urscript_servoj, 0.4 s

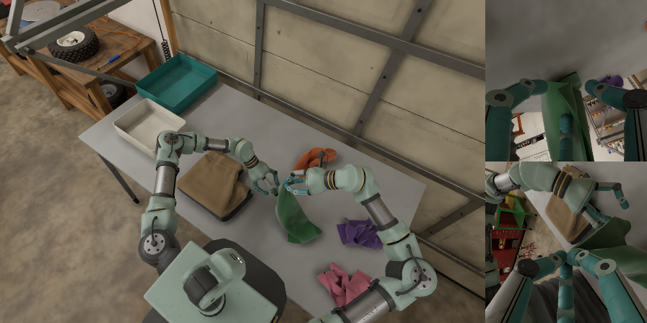R joints 96 30 -77 94 -76 76 -50, 475 37 1129, -16 75 -65, -4 -66 -75, 1, tips 0 -7 148, 6 5 147, -9 5 149. L joints 94 45 -112 93 -58 51 9, 524 116 915, 0 -70 -71, 100 0 0, 53, tips 0 35 146, 30 -17 147, -30 -17 147. Torso joints 345. Base. Camera 1 -114 1959, 45 33 -83, 59 -81 0
servoj([1.6679, 0.5179, -1.3455, 1.6468, -1.3222, 1.3266, -0.8726]) # right
rq_move(254) # right
set_thumb([0.000, -0.007, 0.148]) # right
set_index([0.006, 0.005, 0.147]) # right
set_middle([-0.009, 0.005, 0.149]) # right
servoj([1.6367, 0.7816, -1.9531, 1.6238, -1.0118, 0.8821, 0.1565]) # left
rq_move(159) # left
set_thumb([0.000, 0.035, 0.146]) # left
set_index([0.030, -0.017, 0.147]) # left
set_middle([-0.030, -0.017, 0.147]) # left
set_torso([0.345])
set_base([0.000, 0.000, 0.0000])

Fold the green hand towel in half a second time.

rq_move(255) # right
set_thumb([0.000, 0.005, 0.142]) # right
set_index([-0.005, -0.003, 0.140]) # right
set_middle([0.009, -0.005, 0.138]) # right
servoj([1.6223, 0.7747, -1.9487, 1.6301, -1.0114, 0.8579, 0.1651]) # left
set_thumb([0.000, 0.035, 0.147]) # left
set_index([0.030, -0.018, 0.147]) # left
set_middle([-0.030, -0.018, 0.147]) # left
set_base([0.000, 0.000, 0.0001])
